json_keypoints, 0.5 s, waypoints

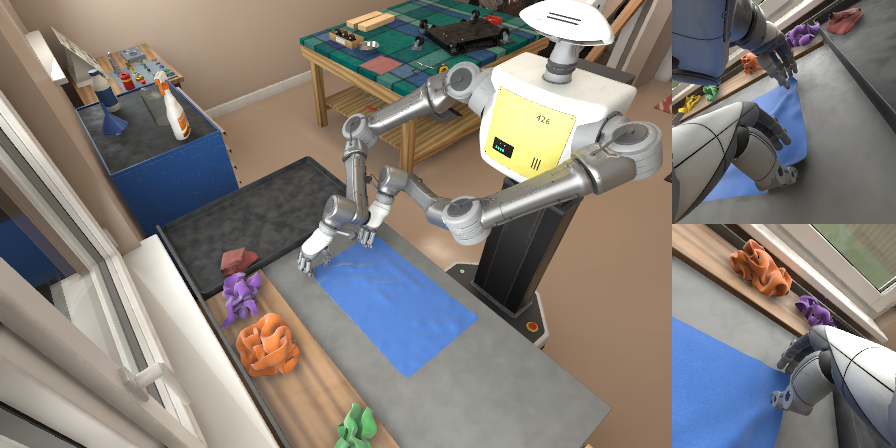R 662 -275 30, 0 0 -100, 100 -9 0, 35, tips 14 25 134, 25 76 135, 7 76 135, -11 77 132. L 442 -275 31, 1 -5 -100, -94 -34 0, 35, tips 14 -25 134, 25 -76 136, 6 -76 135, -11 -77 131. Base. Camera 1027 448 1061, -37 -59 -72, -81 59 -7
{"right": {"points": [662.0, -274.9, 150.1, 634.6, -272.8, 30.0, 689.6, -277.6, 30.1], "thumb": [14.3, 24.7, 133.9], "index": [24.7, 76.2, 135.3], "middle": [6.7, 75.9, 134.9], "ring": [-11.2, 76.5, 131.6]}, "left": {"points": [439.9, -269.3, 151.1, 415.7, -284.2, 31.3, 467.5, -265.4, 31.2], "thumb": [14.4, -25.0, 134.1], "index": [24.9, -76.4, 135.6], "middle": [6.4, -76.2, 134.9], "ring": [-11.5, -76.8, 131.1]}, "base": [0.0, 0.0, 0.000]}

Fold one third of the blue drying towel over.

{"right": {"points": [671.0, -296.6, 193.1, 643.9, -294.6, 73.1, 698.3, -298.9, 73.1], "thumb": [14.0, 24.7, 133.8], "index": [24.7, 75.8, 135.3], "middle": [6.7, 76.0, 134.9], "ring": [-11.1, 76.3, 131.7]}, "left": {"points": [431.8, -286.2, 194.8, 406.9, -300.6, 75.1, 459.5, -284.1, 74.8], "thumb": [14.1, -24.6, 134.1], "index": [24.7, -76.1, 135.6], "middle": [6.5, -77.1, 135.2], "ring": [-11.4, -76.8, 131.1]}, "base": [-0.2, 0.0, 0.000]}
